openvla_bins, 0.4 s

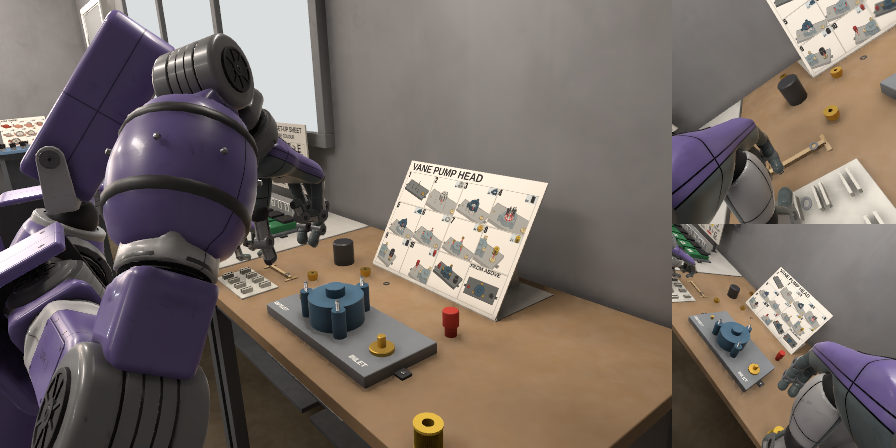R -56 23 600, 7 95 30, 59 -28 76, 52, tips 15 13 124, 23 80 125, 6 81 125, -10 40 66. L -214 92 1303, 9 95 30, -77 26 -58, 9, tips 17 -30 106, 18 -64 107, 6 -44 74, -10 -40 66. Base. Camera 517, -7 -95 -30

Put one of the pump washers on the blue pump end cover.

128 128 128 128 128 128 140 128 128 128 128 128 128 128 128 128 128 128 128 128 141 131 128 128 128 24 128 128 128 128 128 128 128 128 128 128 128 128 127 128 128
